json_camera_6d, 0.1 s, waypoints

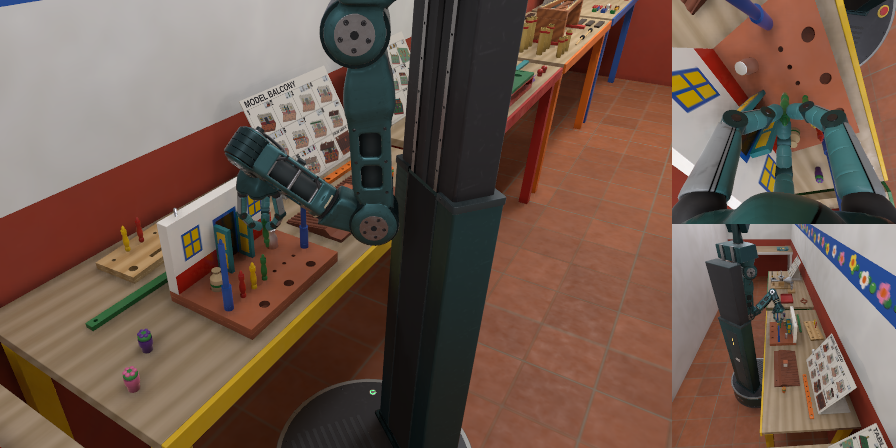R -154 -4 1184, 1 76 65, -4 65 -76, 7, tips 0 -11 152, 11 6 151, -11 7 152. Base. Camera 774, 0 -85 -53
{"arm": {"position": [-0.154, -0.004, 1.184], "rotation": [0.999, 0.022, -0.034, -0.040, 0.650, -0.759], "gripper": 0.007, "thumb": [0.000, -0.011, 0.152], "index": [0.011, 0.006, 0.151], "middle": [-0.011, 0.007, 0.152]}, "base": [0.000, 0.000, 0.000]}

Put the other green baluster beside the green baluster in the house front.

{"arm": {"position": [-0.138, 0.031, 1.200], "rotation": [0.981, 0.094, -0.170, -0.194, 0.537, -0.821], "gripper": 0.000, "thumb": [0.000, -0.001, 0.147], "index": [-0.001, 0.000, 0.145], "middle": [0.002, -0.001, 0.144]}, "base": [0.000, 0.000, 0.000]}
